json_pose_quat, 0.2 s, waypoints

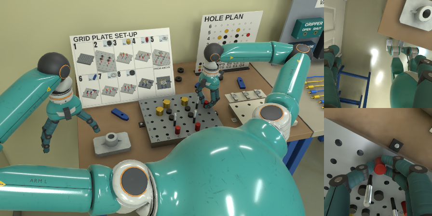R 418 -263 49, 0 -1 -100, -96 -27 0, 10, tips 0 -13 145, 12 14 146, -12 14 147. L 339 298 189, 0 1 -100, 0 -100 -1, 126, tips 0 75 145, 12 -74 147, -12 -74 147. Base. Camera -269 360 787, 65 -39 -65, -49 -87 3
{"right": {"position": [0.418, -0.263, 0.049], "rotation": [0.004, 0.795, -0.606, 0.001], "gripper": 0.010, "thumb": [0.000, -0.013, 0.145], "index": [0.012, 0.014, 0.146], "middle": [-0.012, 0.014, 0.147]}, "left": {"position": [0.339, 0.298, 0.189], "rotation": [0.003, -1.000, 0.000, 0.000], "gripper": 0.126, "thumb": [0.000, 0.075, 0.145], "index": [0.012, -0.074, 0.147], "middle": [-0.012, -0.074, 0.147]}, "base": [0.000, 0.000, 0.000]}

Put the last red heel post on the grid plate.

{"right": {"gripper": 0.000, "thumb": [0.000, -0.012, 0.145], "index": [0.012, 0.013, 0.146], "middle": [-0.012, 0.013, 0.147]}, "left": {"position": [0.339, 0.298, 0.190], "rotation": [0.003, -1.000, 0.004, 0.000], "gripper": 0.112, "thumb": [0.000, 0.063, 0.145], "index": [0.012, -0.062, 0.147], "middle": [-0.012, -0.062, 0.147]}}
